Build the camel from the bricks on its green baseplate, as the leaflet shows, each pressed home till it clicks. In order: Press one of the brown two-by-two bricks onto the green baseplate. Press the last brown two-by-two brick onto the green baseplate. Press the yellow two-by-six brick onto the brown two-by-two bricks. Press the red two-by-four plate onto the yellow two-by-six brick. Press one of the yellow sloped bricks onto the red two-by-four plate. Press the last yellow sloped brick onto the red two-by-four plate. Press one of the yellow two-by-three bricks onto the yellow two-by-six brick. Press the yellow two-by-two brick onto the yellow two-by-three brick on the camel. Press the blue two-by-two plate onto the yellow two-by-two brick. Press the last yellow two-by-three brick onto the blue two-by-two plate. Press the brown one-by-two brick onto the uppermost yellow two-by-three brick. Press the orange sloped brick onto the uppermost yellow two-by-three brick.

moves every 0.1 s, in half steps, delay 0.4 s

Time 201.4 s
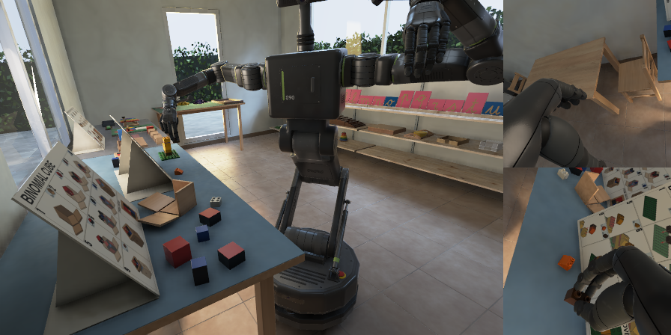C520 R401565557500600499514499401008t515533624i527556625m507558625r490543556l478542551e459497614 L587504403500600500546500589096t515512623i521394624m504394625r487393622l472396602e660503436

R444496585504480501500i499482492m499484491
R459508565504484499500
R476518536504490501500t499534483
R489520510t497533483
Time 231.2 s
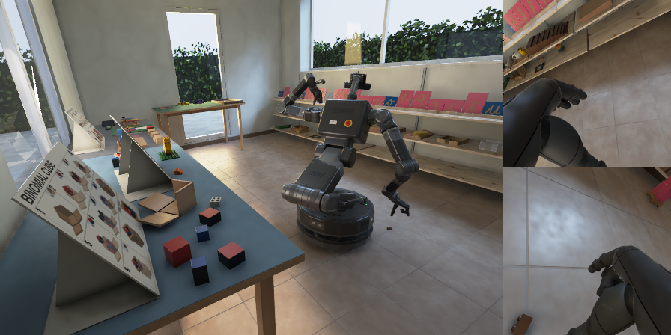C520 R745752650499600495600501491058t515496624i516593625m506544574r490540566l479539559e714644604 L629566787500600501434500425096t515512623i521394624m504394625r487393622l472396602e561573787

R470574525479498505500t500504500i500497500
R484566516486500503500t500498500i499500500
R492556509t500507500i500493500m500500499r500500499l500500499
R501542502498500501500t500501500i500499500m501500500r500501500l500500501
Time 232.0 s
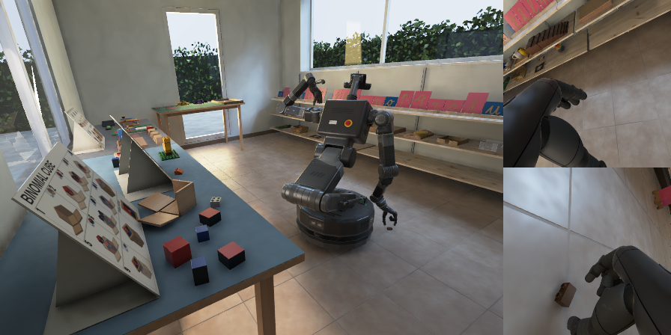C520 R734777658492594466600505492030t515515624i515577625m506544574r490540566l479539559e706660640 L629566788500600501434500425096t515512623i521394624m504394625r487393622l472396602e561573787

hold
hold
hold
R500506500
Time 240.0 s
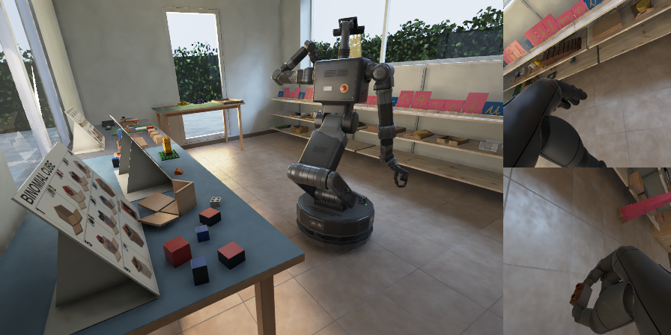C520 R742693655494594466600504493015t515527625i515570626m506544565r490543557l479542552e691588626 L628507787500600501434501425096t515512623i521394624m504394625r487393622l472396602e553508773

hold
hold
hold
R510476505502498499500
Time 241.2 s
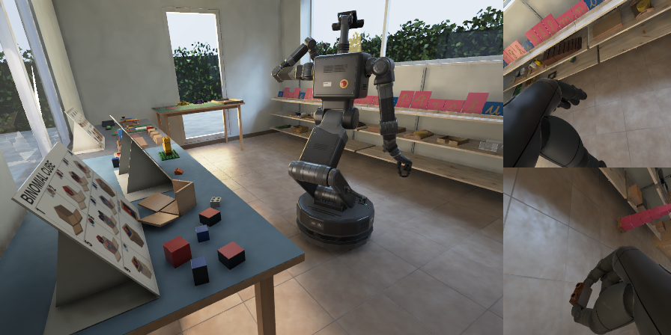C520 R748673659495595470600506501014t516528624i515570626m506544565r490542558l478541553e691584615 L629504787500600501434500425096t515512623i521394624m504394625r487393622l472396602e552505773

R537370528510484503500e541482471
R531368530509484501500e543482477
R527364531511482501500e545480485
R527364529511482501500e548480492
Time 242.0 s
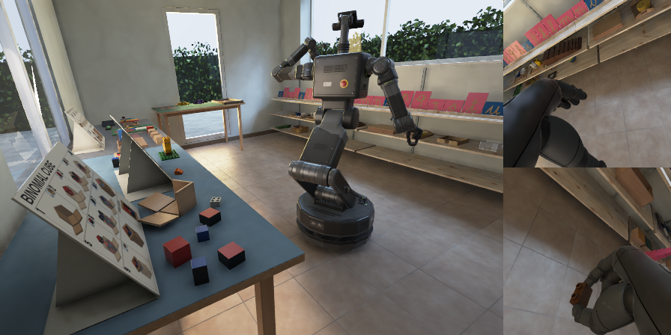C520 R762621672500598483597504525014t516528624i514569625m506545563r490543556l478542551e705576602 L629504787500600501434500425096t515512623i521394624m504394625r487393622l472396602e552505773

R516368528509484501500
R508368529511484502500
R500368530511482502500t500513497i502487497
R497376528509484501500t500511497i502489497
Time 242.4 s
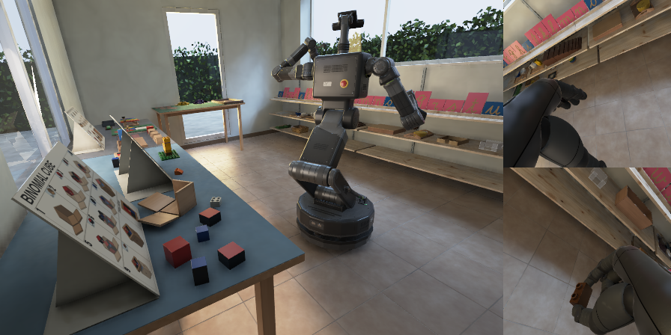C520 R766594678501599489593503536014t516528624i514569625m506545563r490543556l478542551e717572604 L629505787500600501434500425096t515512623i521394624m504394625r487393622l472396602e552505773

R500386525509486501500t500513497i502487497
R504412518507490502500t500511497i502489498e555460532
R504434511505492502500t500507498i501493499e549458509
R503466503i501492498m500500501r500500501l501500501e531470498
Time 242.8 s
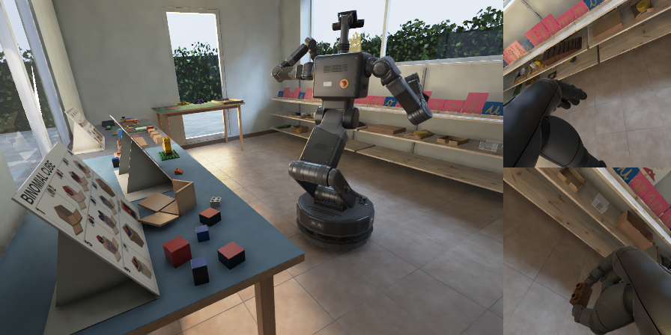C520 R766569684501600496589501546014t515528624i515569625m506545563r490543556l478542551e729566612 L629505787500600501434500425096t515512623i521394624m504394625r487393622l472396602e552505773

R502486499r500499501
Ri501492499m500500502
Ri501493499r500499501l500499501
hold
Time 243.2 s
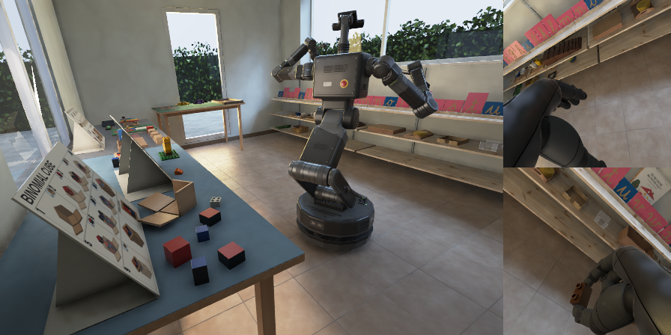C520 R767555687500600499586500551015t515527624i515570626m506545563r490543556l478542551e738559616 L629505787500600501434500425096t515512623i521394624m504394625r487393622l472396602e552505773

B500500501
R500498500 B499501505
B498503512
B497504519
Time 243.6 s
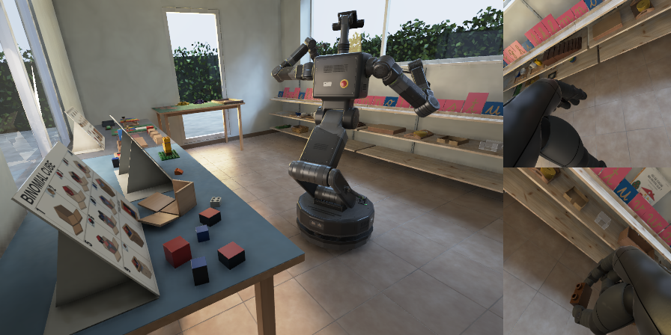C520 R767555686500600500586500551015t515527624i515570626m506545565r490542558l478541552e738559616 L629505787500600501434500425096t515512623i521394624m504394625r487393622l472396602e552505773

B497505525
B496506531
B495508538
B494509543
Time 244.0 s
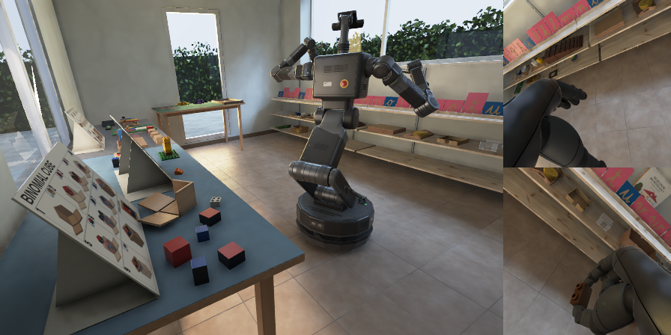C520 R764555692500600500584500554015t515527624i515570626m506545565r490542558l478541552e738559619 L623505787500600501437500422096t515512623i521394624m504394625r487393622l472396602e548505770

B493510549
B492511554
B491512561
B491513565
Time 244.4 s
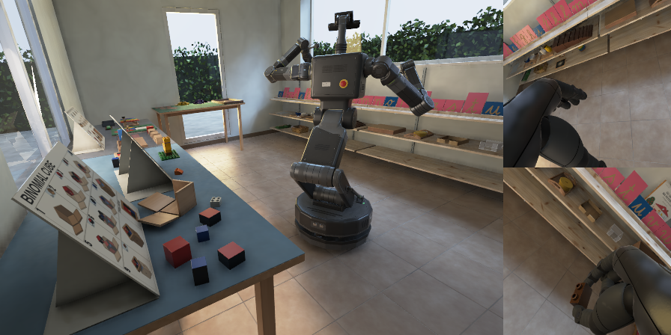C520 R758555705500600500578500562015t515527624i515570626m506545565r490542558l478541552e739559631 L608505786500600501445500417096t515512623i521394624m504394625r487393622l472396602e533505762

B490514568
B489515572
B488516578
B488516581
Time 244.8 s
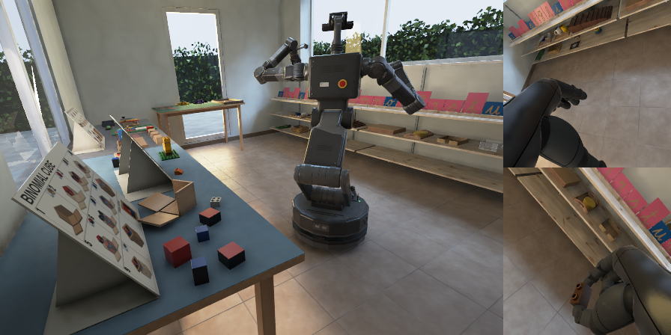C520 R742555725500600500567500574015t515527624i515570626m506545565r490542558l478541552e736559650 L581505781500600500459500409096t515512623i521394624m504394625r487393622l472396602e512505744

B488516584
B487517585
B487518588
B487518589
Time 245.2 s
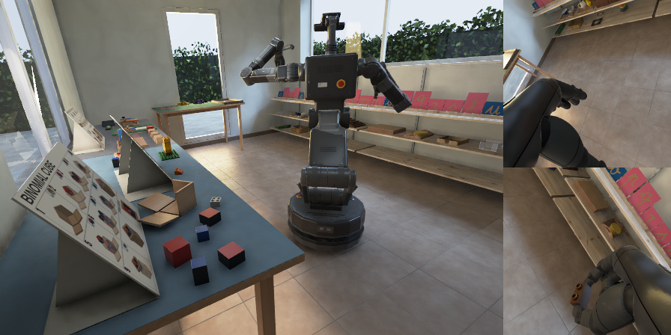C520 R718555748500600500549500587015t515527624i515570626m506545565r490542558l478541552e728559673 L548505767499600500480500402096t515512623i521394624m504394625r487393622l472396602e489505717

B486518591
B486518591
B486518592
B486517591
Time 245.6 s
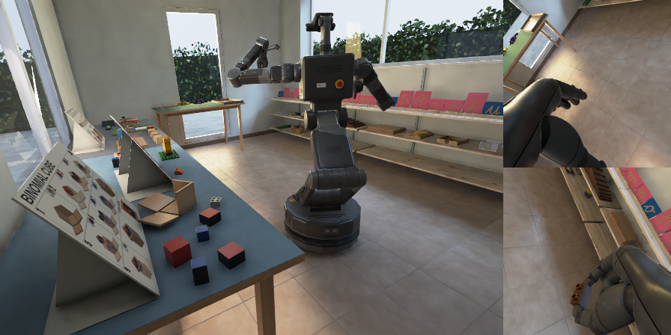C520 R685555767500600500527500596015t515527624i515570626m506545565r490542558l478541552e713559696 L516505744499600500505500400096t515512623i521394624m504394625r487393622l472396602e470505680

B487517589
B487518589
B487518586
B487517584
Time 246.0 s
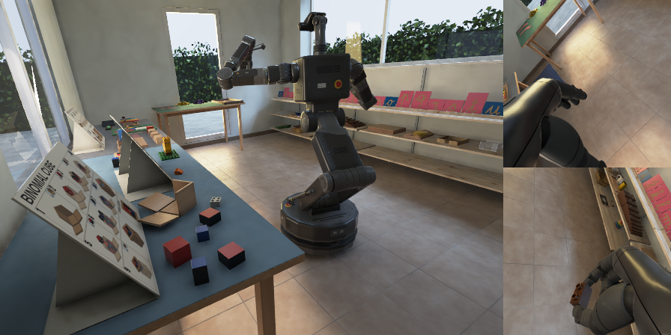C520 R646555777500600500501500600015t515527624i515570626m506545565r490542558l478541552e692559716 L489505711500600500530500405096t515512623i521394624m504394625r487393622l472396602e462505638

B488516580
B489515578
B489515575
B489514571
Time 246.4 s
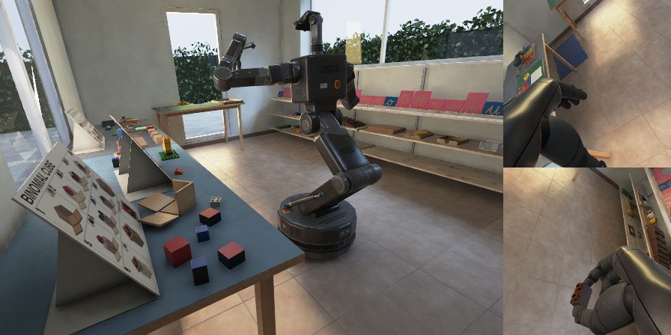C520 R608555777501600500476500597015t515527624i515570626m506545565r490542558l478541552e667559729 L471505674500600500553500415096t515512623i521394624m504394625r487393622l472396602e463505597

B490514567
B491512562
B492511556
B493510551
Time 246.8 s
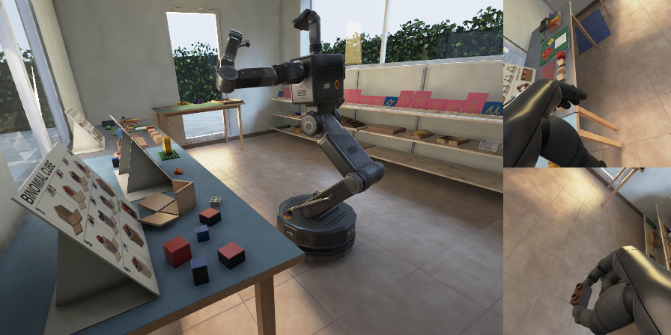C520 R576555770501600500456500590015t515527624i515570626m506545565r490542558l478541552e644559736 L465505640499600500570500428096t515512623i521394624m504394625r487393622l472396602e473505562

B494510547
Rt502507499 B494508540
B495507534
B496506528
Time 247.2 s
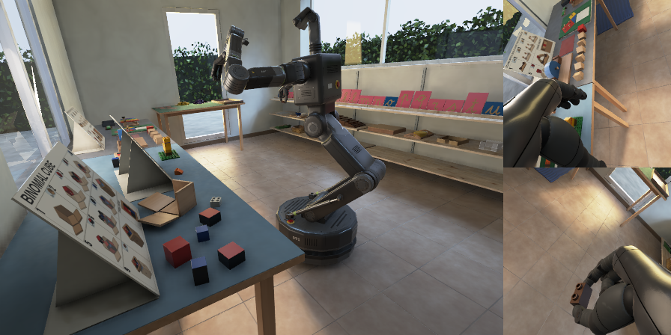C520 R553555759500600500442500581015t515527624i515570626m506545565r490542558l478541552e626559737 L464505613499600500581500441096t515512623i521394624m504394625r487393622l472396602e486505538

B497505521
B498503515
B499502509
B501501505
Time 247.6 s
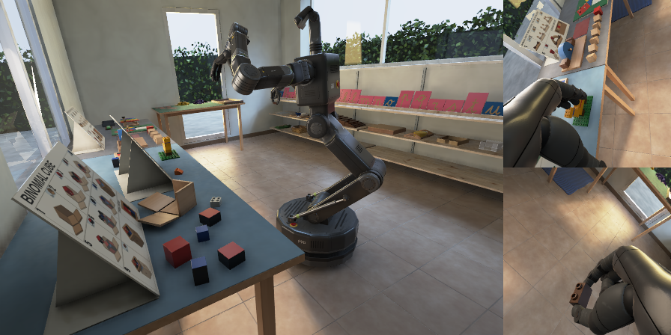C520 R540555751500600500434500575015t516527624i515570626m506545565r490542558l478541552e614559736 L467505596499600500586500449096t515512623i521394624m504394625r487393622l472396602e495505524

Rt499507498 B503502507
B508504516
B512507527
B517510537
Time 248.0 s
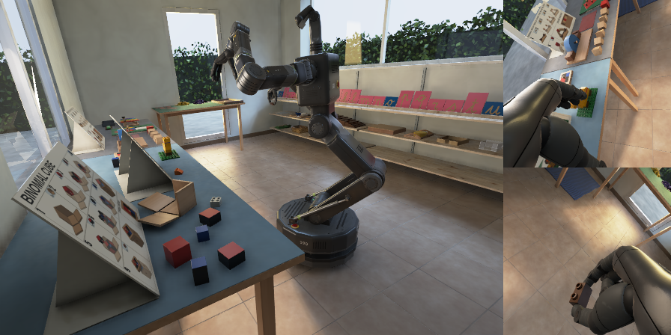C520 R536555748500600500431500573015t516527624i515570626m506545565r490542558l478541552e610559736 L467505591499600500588500452096t515512623i521394624m504394625r487393622l472396602e498505520

B521513546
B525515554
B528517562
B531519569
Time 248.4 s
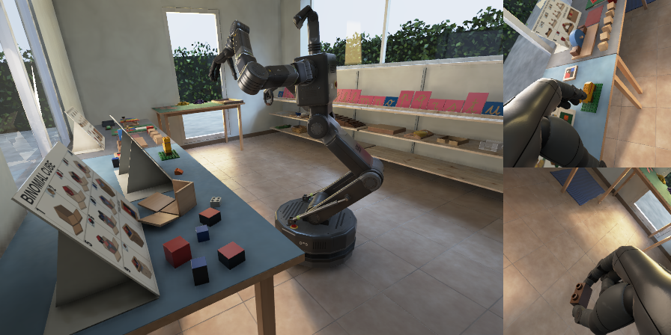C520 R522555744500600500426500568015t515527624i515570626m506545565r490542558l478541552e598559737 L465504583499600499591500458096t515512623i521394624m504394625r487393622l472396602e501505514

B533521574
B535523580
B536523582
B538524585
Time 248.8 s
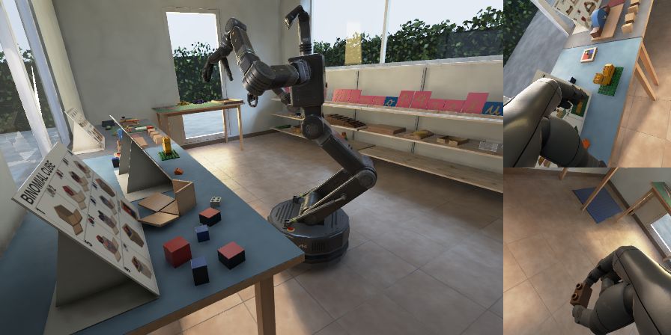C520 R490555730500600500416500554015t515527624i515570626m506545565r490542558l478541552e565559735 L460504561499600499597500474096t515512623i521394624m504394625r487393622l472396602e507505499

B539525587
B538525587
B538525586
B537524583
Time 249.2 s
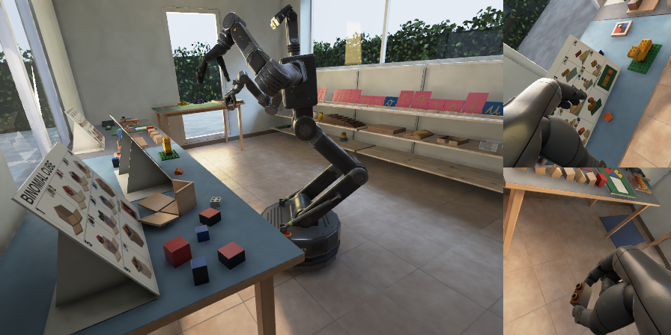C520 R450555701500600500406500533015t515527624i515570626m506545565r490542558l478541552e522559724 L460504531500600499600500497096t515512623i521394624m504394625r487393622l472396602e521505481

B535523579
B533521575
B531520570
B529518564
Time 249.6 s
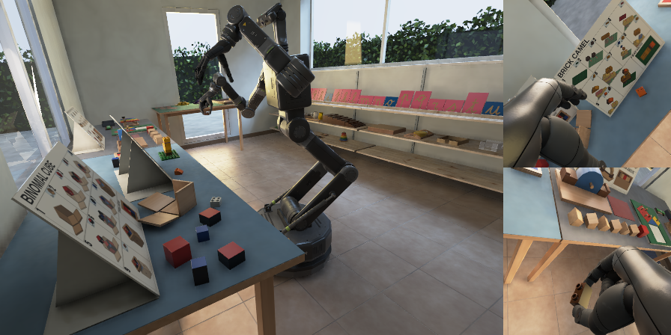C520 R416555662501600500400501510015t515527624i515570626m506545565r490542558l478541552e481559702 L468505499500600499598500522096t515512623i521394624m504394625r487393622l472396602e539505466

B525515555
B521512547
B517510538
B513508529
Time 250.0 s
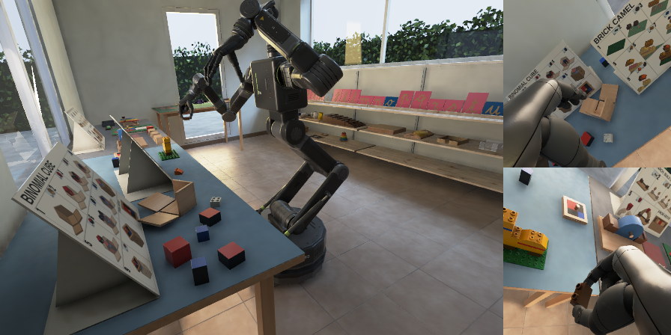C520 R397555624500600500401501489015t515527624i515570626m506545565r490542558l478541552e452559677 L480505475500600499591500541096t515512623i521394624m504394625r487393622l472396602e556505457

B509505519
Rt501507499 B505502509
hold
hold
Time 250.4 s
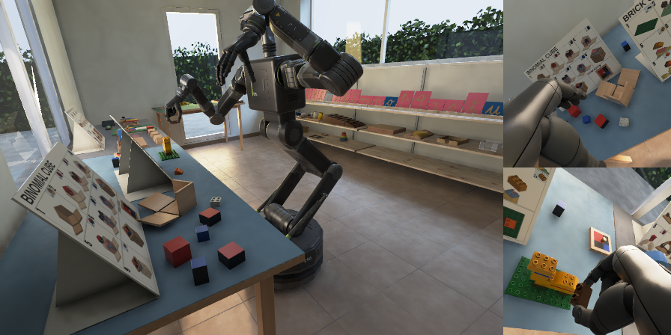C520 R389555602500600501402500478015t515527624i515570626m506545565r490542558l478541552e438559660 L489505463500600499586500551096t515512623i521394624m504394625r487393622l472396602e567505453

hold
hold
hold
hold
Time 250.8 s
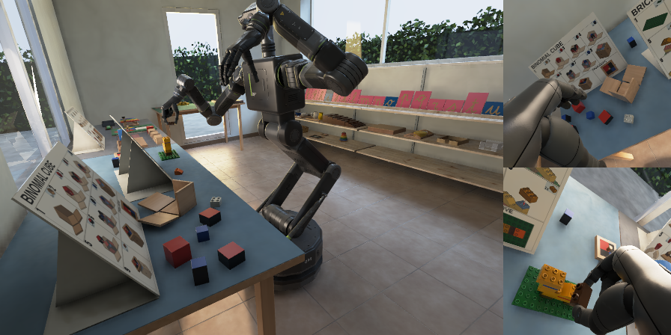C520 R388555599500600500403500476015t515527624i515570626m506545565r490542558l478541552e436559658 L490505462500600499585500552096t515512623i521394624m504394625r487393622l472396602e568505453

hold
R506506485493498498500e502498506
R512514468485498494500e504498511
R520528447478496491500e508498516
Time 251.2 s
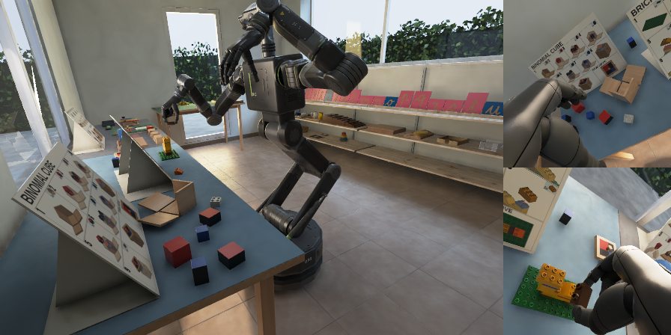C520 R388555599500600500403500476015t515527624i515570626m506545565r490542558l478541552e436559658 L490505462500600499585500552096t515512623i521394624m504394625r487393622l472396602e568505453

R527538432470494487500e520518502
R533548417461494486500e537542485
R535552410457492485500t501508498i501491498e553560469
R534554408457492485500t501510498i501489498m500500499r499501499l500501499
R535556406455492486500t501511497i501488497
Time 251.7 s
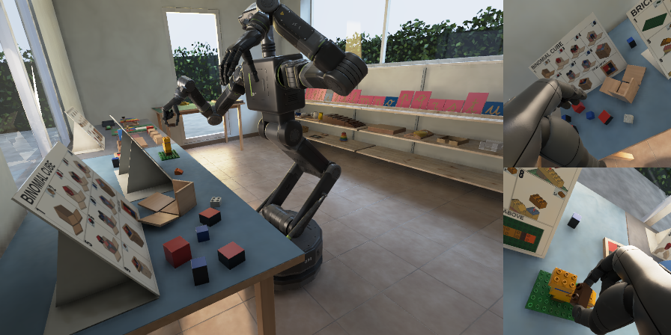C520 R391559591504599490403502474015t515527624i515570626m506545565r490542558l478541552e438559659 L490505462500600499585500552096t515512623i521394624m504394625r487393622l472396602e568505453

R540558402455494486500t501513497i502487497m500500498
R540562402453494486500t501514496i502486496r500500499
R540570406454494488500t501515496i502485496
R535576416456496488500
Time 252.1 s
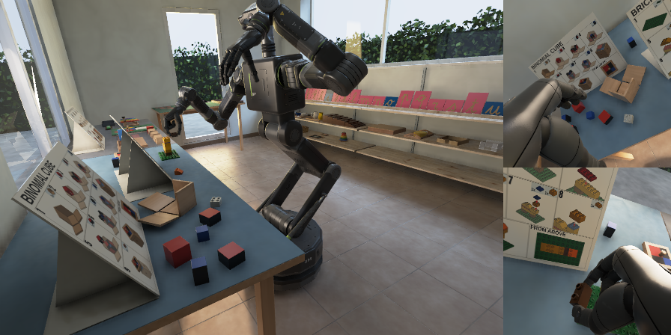C520 R398569572515592464405503469015t515527624i514569626m506545564r490542557l478541552e449571653 L490505462500600499585500552096t515512623i521394624m504394625r487393622l472396602e568505453

R527576436463498490500r500501499
R515568457470500491500
R506554481482500496500
R501538496
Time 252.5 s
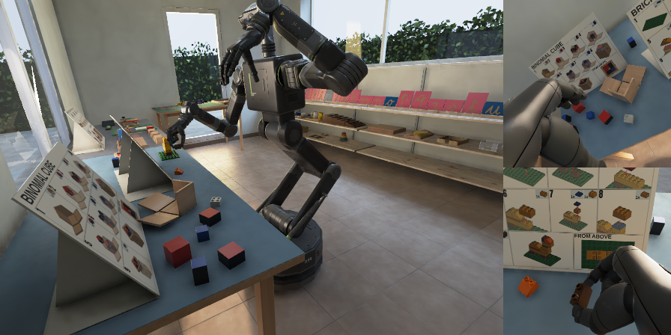C520 R406581552525575439407501464014t515528624i514569625m506545563r490543556l478542551e464580645 L490505462500600499585500552096t515512623i521394624m504394625r487393622l472396602e568505453

R499520503
Rt501510498i502490498
Rt500506499i501493499
Rm500500501r500499501
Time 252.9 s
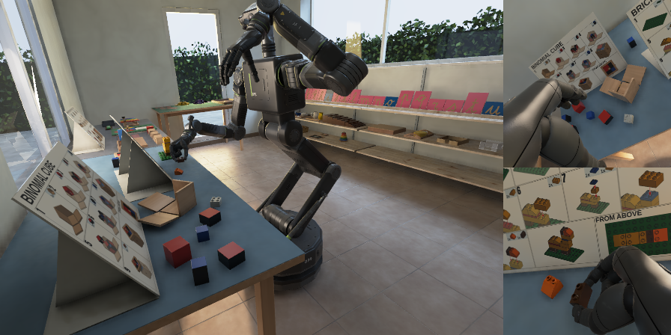C520 R409592544529562427407499463014t515528624i514569625m506545563r490543556l478542551e471582644 L490505462500600499585500552096t515512623i521394624m504394625r487393622l472396602e568505453

Rt500507498m500500502l501499501
Rr500499501
hold
R498498501
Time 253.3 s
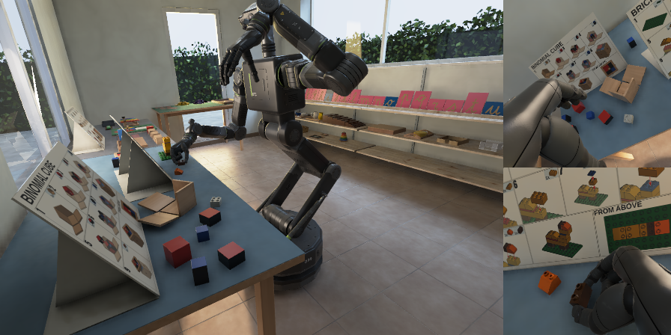C520 R409594544529562427407499463015t515527625i515569626m506545563r490543556l478542551e471582644 L490505462500600499585500552096t515512623i521394624m504394625r487393622l472396602e568505453

hold
hold
R499498503
hold
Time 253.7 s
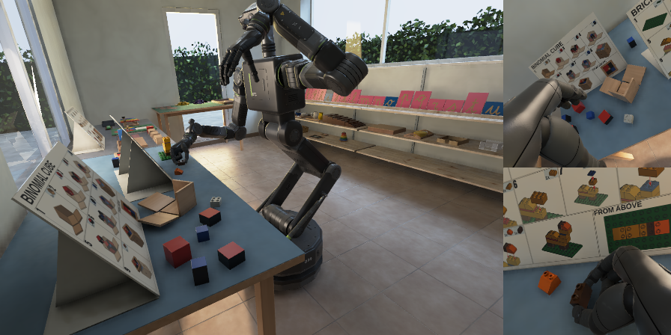C520 R409594544528562427407499463015t515527624i515569626m506545564r490542557l478541552e471582644 L490505462500600499585500552096t515512623i521394624m504394625r487393622l472396602e568505453

hold
R498502501
R498506501
R498510501
R500510500
R498510501
R499508503
R498506505
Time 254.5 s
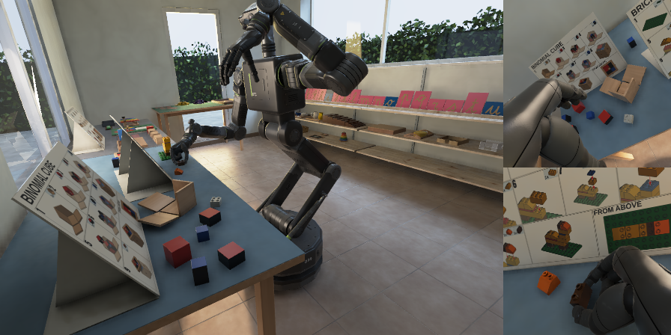C520 R408595544528562427407499463015t515527624i515569626m506545564r490542557l478541552e471582644 L490505462500600499585500552096t515512623i521394624m504394625r487393622l472396602e568505453

R496506508
R496506508
hold
Rt501509498i502491498
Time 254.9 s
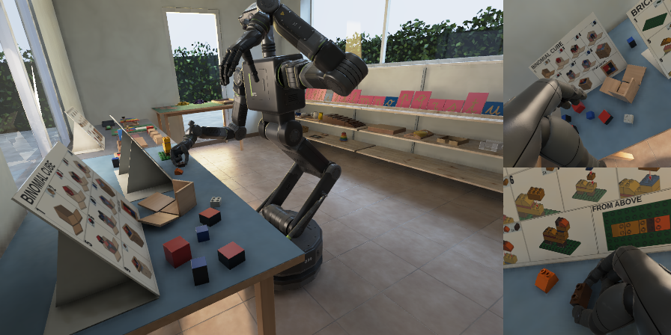C520 R408597544529562427407499463015t515527624i515569626m506545564r490542557l478541552e471582644 L490505462500600499585500552096t515512623i521394624m504394625r487393622l472396602e568505453

R498500501t501510498i502490498m500500499l500501500
Rt501511498i502489497r500501499l500501499
Ri501489497
Rm500500499
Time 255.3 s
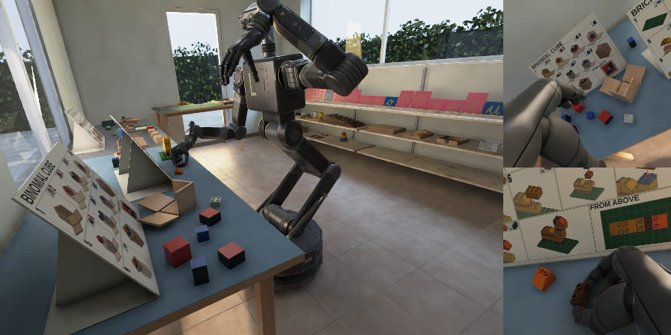C520 R408597545528562427407499463015t515527624i515569626m506545564r490542557l479541552e471582645 L491505462500600499585500552096t515512623i521394624m504394625r487393622l472396602e568505453

hold
hold
Rt500508498i501493498
Rt500502500i500498500
